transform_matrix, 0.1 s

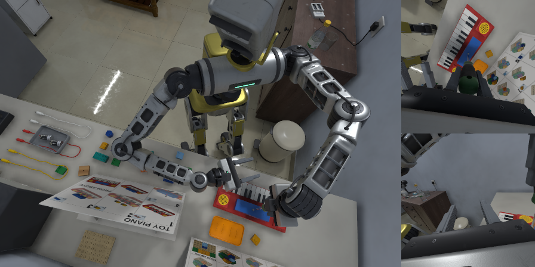R 367 -19 216, 0 100 -6, 100 0 0, 54. L 509 -25 251, 0 0 -100, 97 -26 0, 32. Base. Camera 478 -294 937, -37 16 -92, 27 96 6
right matrix: 0.001 1.000 -0.003 0.367 0.056 0.003 0.998 -0.019 0.998 -0.001 -0.056 0.216; gripper: 0.054
left matrix: 0.256 0.967 -0.003 0.509 0.967 -0.256 0.004 -0.025 0.003 -0.004 -1.000 0.251; gripper: 0.032
base: 0.000 0.000 0.000

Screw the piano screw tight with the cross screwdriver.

left matrix: 0.262 0.965 0.000 0.509 0.965 -0.262 0.002 -0.025 0.002 0.000 -1.000 0.251; gripper: 0.023
